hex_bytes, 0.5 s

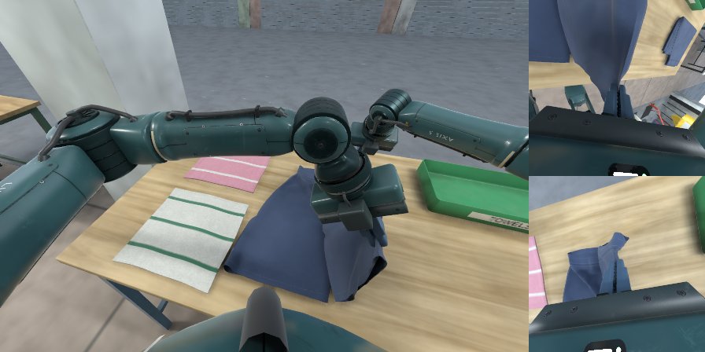R 292 376 520, 13 88 45, 96 1 -29, 3. L 178 295 182, 55 82 -16, 78 -57 -25, 3. Base. Head 0 42. Camera 1343, 0 67 74, 100 0 0

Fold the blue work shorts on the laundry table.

8076707FC8048827A9FC080662B6E17DC8027E7FD3800800800800800
